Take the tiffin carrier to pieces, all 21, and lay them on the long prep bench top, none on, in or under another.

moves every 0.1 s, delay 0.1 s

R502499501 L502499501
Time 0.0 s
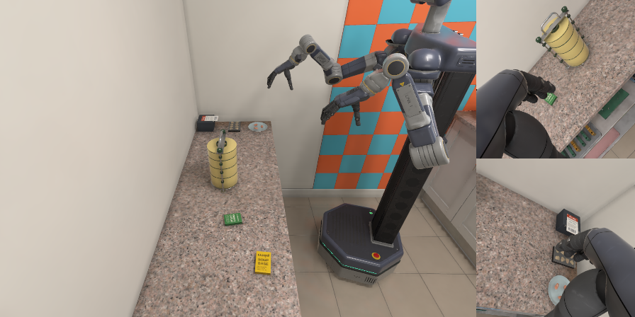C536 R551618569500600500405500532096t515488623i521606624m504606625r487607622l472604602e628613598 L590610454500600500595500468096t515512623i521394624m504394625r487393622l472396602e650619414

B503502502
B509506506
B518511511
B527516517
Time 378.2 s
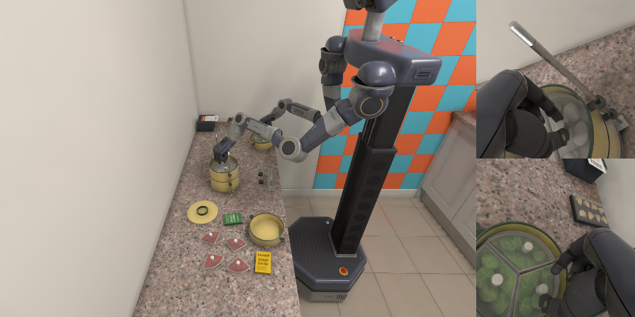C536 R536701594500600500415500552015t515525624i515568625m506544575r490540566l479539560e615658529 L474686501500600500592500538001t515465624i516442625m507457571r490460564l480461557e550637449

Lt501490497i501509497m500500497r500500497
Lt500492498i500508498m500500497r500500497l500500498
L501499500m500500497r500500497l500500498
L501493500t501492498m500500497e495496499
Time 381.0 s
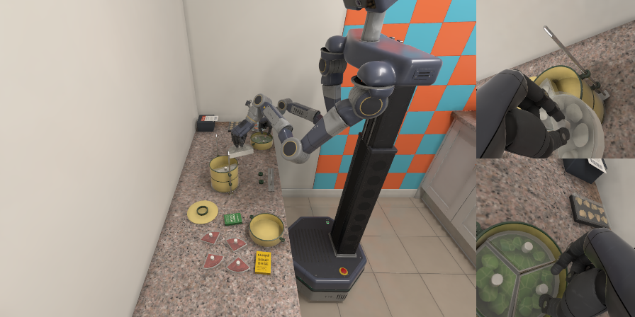C536 R536701594500600500415500552015t515525624i515568625m506544575r490540566l479539560e615658529 L498668511499600501592500538001t516465624i518442626m507455563r490457556l478458551e552639450

L531500508
L531500504
L530502493500499500500e509509494
L527504482
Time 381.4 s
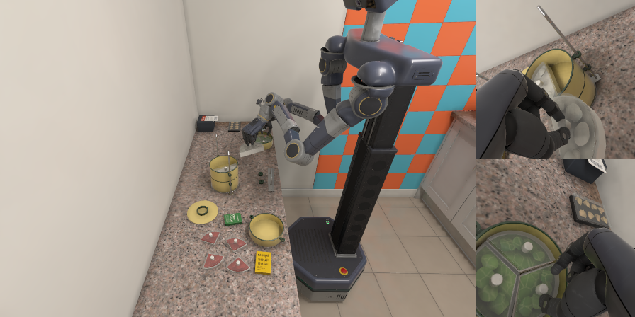C536 R536701594500600500415500552015t515525624i515568625m506544575r490540566l479539560e615658529 L513669513499600500592501539001t517465624i518442626m507455563r490457556l478458551e557644451

L518504471
L509504463499499499500
L504504460
L501503459500499500500
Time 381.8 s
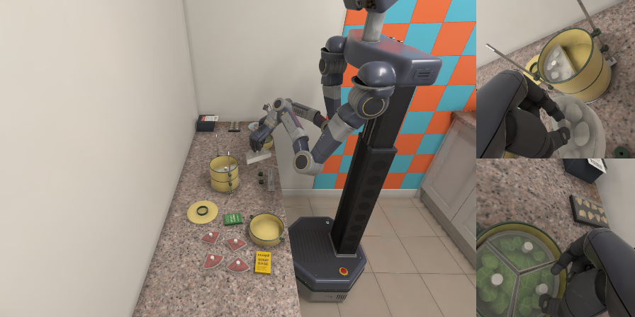C536 R536701594500600500415500552015t515525624i515568625m506544575r490540566l479539560e615658530 L518671498500600500592500540001t517465624i518442626m507455563r490457556l478458551e566650440

L501504459e527511474
L502505460
L502505461
L502505461499499500500
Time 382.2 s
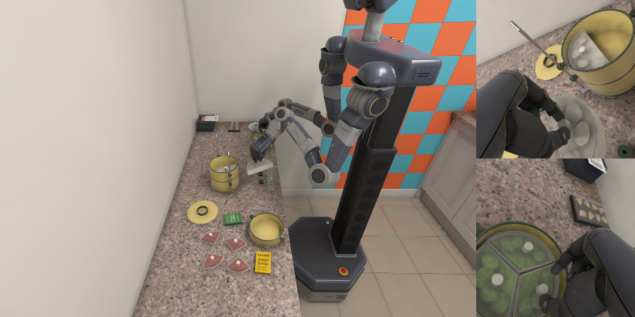C536 R536701594500600500415500552015t515525624i515568625m506544575r490540566l479539560e615658530 L518674480500600500592500540001t517464624i518442626m507455563r490457556l478458551e581656430

L502504461
L501504461500499500500e540508501
L500504460
L500503459500499500500
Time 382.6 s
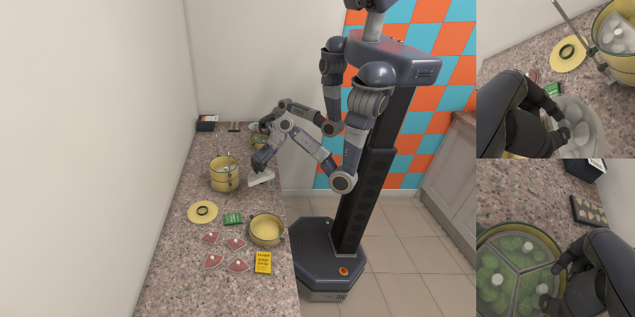C536 R536701594500600500415500552015t515525624i515568625m506544575r490540566l479539560e615658530 L518676464500600500591500541001t517464624i518442626m507455563r490457556l478458551e595659430

L500501460
L500501460499499501500
L501502459e518499542
L503504460499499500500e507498522
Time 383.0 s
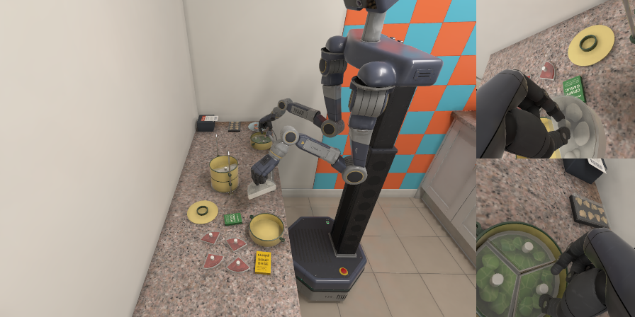C536 R536701594500600500415500552015t515525624i515568625m506544575r490540566l479539560e615658530 L517677444500600500591500543001t517464624i518442626m507455563r490457556l478458551e612661450

L502504460e501499509
L501505458500499500500t503484495
L501505458
L502504458500499500500
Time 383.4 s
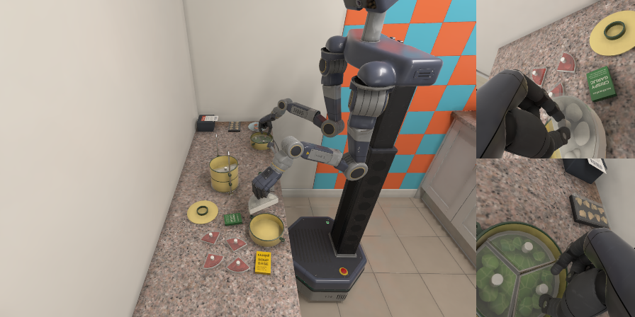C536 R536701594500600500415500552015t515525624i515568625m506544575r490540566l479539560e615658530 L518680426500600500590500543001t517465624i518442626m507455563r490457556l478458551e611660451

R501500500 L501503459
L500503460500499501500
L501503460
L501503461500499500500
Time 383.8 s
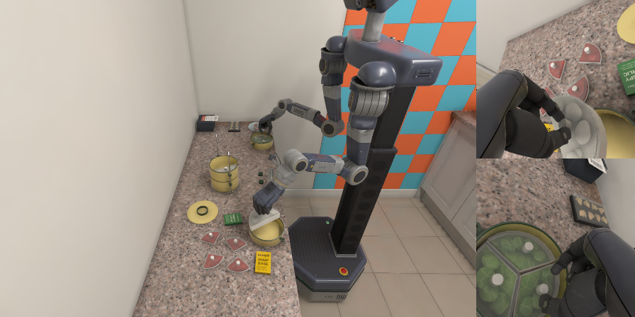C536 R536701594500600500415500552015t515525624i515568625m506544575r490540566l479539560e615658530 L517682408500600500590500544001t518465624i518442626m507455563r490457556l478458551e608661443

L501503461
L501503461499499500500
L501503459e498496472
L500503459500499501500e498494469
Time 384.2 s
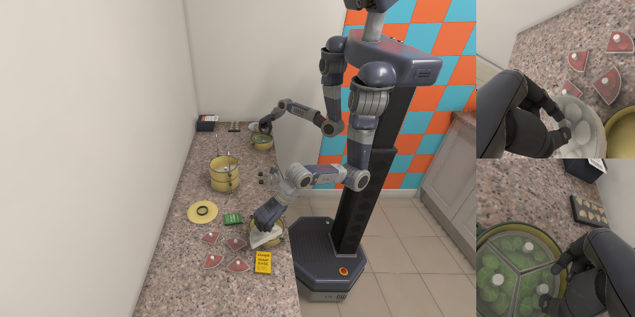C536 R536701594500600500415500552015t515525624i515568625m506544575r490540566l479539560e615658530 L517684390500600500589500546001t518465624i518442626m507455563r490457556l478458551e606660432

L501503459
L501503461500499500500
L501503462
L500502462
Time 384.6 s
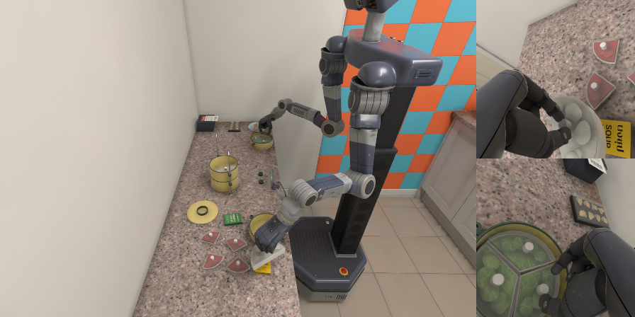C536 R536701594500600500415500552015t515525624i515568625m506544575r490540566l479539560e615658530 L517686372500600501589499546001t518465624i518442626m507455563r490457556l478458551e605657419

L501502462499499501500
L501503463
L501508467e497490479
L501513473500499500500e498491484
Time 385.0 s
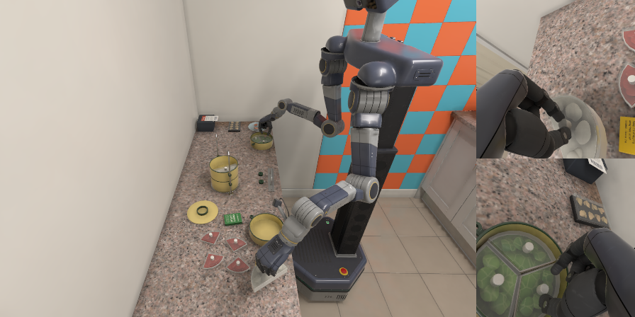C536 R536701594500600500415500552015t515525624i515568625m506544575r490540566l479539560e615658530 L517688355500600500588500547001t518465624i518442626m507455563r490457556l478458551e603652409

L502518483e498496493
L501521492e499500499
L501521498
L501519501
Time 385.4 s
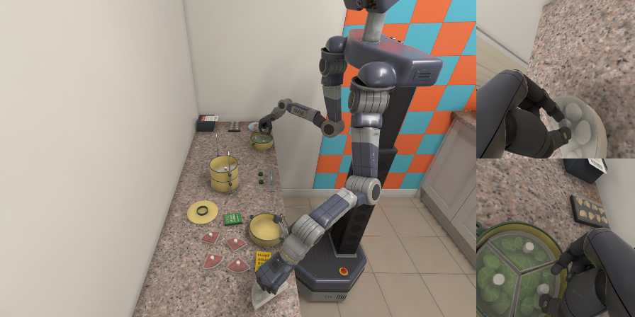C536 R536701594500600500415500552015t515525624i515568625m506544575r490540566l479539560e615658530 L517697349500600500588500548001t518465624i518442626m507455563r490457556l478458551e602651407

L502516502
L502512502
L501506501
L501501501t501483494i501517493
